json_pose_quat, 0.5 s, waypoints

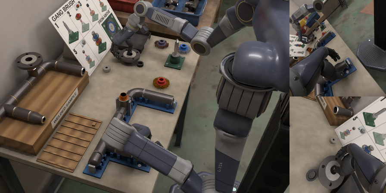R 592 -324 32, -6 -4 -100, 81 58 -7, 30, tips 15 26 124, 21 71 125, 4 71 125, -13 66 121, -27 68 109. L 328 185 61, -2 0 -100, 6 100 0, 45, tips 15 -17 124, 23 -76 125, 6 -77 125, -10 -40 65, -21 -39 59. Base. Camera 145 749 880, 21 -69 -69, -95 -32 2
{"right": {"position": [0.592, -0.324, 0.032], "rotation": [0.016, -0.459, -0.888, 0.032], "gripper": 0.030, "thumb": [0.015, 0.026, 0.124], "index": [0.021, 0.071, 0.125], "middle": [0.004, 0.071, 0.125], "ring": [-0.013, 0.066, 0.121], "little": [-0.027, 0.068, 0.109]}, "left": {"position": [0.328, 0.185, 0.061], "rotation": [0.011, -0.032, -0.999, 0.000], "gripper": 0.045, "thumb": [0.015, -0.017, 0.124], "index": [0.023, -0.076, 0.125], "middle": [0.006, -0.077, 0.125], "ring": [-0.010, -0.040, 0.065], "little": [-0.021, -0.039, 0.059]}, "base": [0.000, 0.000, 0.000]}

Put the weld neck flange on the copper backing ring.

{"right": {"position": [0.591, -0.323, 0.038], "rotation": [0.016, -0.459, -0.888, 0.033], "gripper": 0.016, "thumb": [0.018, 0.049, 0.117], "index": [0.020, 0.056, 0.122], "middle": [0.004, 0.064, 0.123]}, "left": {"position": [0.340, 0.189, 0.079], "rotation": [-0.037, -0.023, -0.999, -0.001], "thumb": [0.015, -0.016, 0.124], "ring": [-0.010, -0.040, 0.066], "little": [-0.021, -0.039, 0.060]}, "base": [0.000, 0.000, -0.001]}
